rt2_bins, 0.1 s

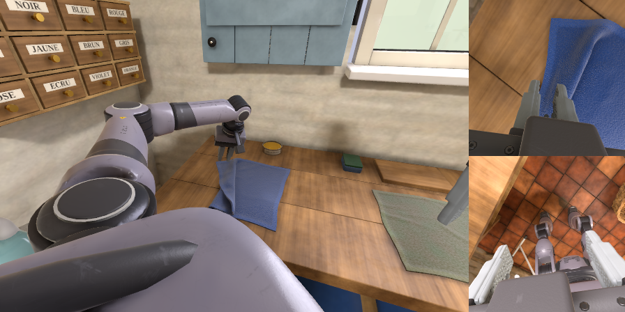R 397 69 312, 0 0 -100, 0 -100 0, 94. L 358 673 98, -7 35 -93, 93 -31 -19, 20. Camera 99 80 490, 39 76 -52, 89 -45 0

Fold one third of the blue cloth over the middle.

0 128 128 128 128 128 128 0 131 144 125 127 120 135 201
